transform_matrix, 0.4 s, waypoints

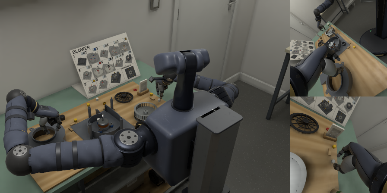R 542 -337 57, 0 0 -100, 94 -35 0, 14, tips 15 27 124, 16 67 126, 6 44 74, -10 41 66, -21 39 60. L 474 334 182, 0 0 -100, 10 100 0, 12, tips 15 -28 124, 15 -66 125, 6 -44 74, -10 -40 66, -21 -39 59. Base. Camera -538 649 1050, 64 -52 -57, -62 -79 2
right matrix: 0.353 0.936 -0.001 0.542 0.936 -0.353 0.003 -0.337 0.003 -0.002 -1.000 0.057; gripper: 0.014; thumb: 0.015 0.027 0.124; index: 0.016 0.067 0.126; middle: 0.006 0.044 0.074; ring: -0.010 0.041 0.066; little: -0.021 0.039 0.060
left matrix: -0.995 0.097 0.002 0.474 0.097 0.995 0.001 0.334 -0.002 0.001 -1.000 0.182; gripper: 0.012; thumb: 0.015 -0.028 0.124; index: 0.015 -0.066 0.125; middle: 0.006 -0.044 0.074; ring: -0.010 -0.040 0.066; little: -0.021 -0.039 0.059
base: 0.000 0.000 0.000

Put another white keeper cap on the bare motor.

right matrix: 0.353 0.936 0.005 0.541 0.936 -0.353 0.000 -0.335 0.002 0.005 -1.000 0.029; index: 0.015 0.067 0.126
left matrix: -0.995 0.097 0.002 0.475 0.097 0.995 0.001 0.333 -0.002 0.001 -1.000 0.182; thumb: 0.015 -0.027 0.124
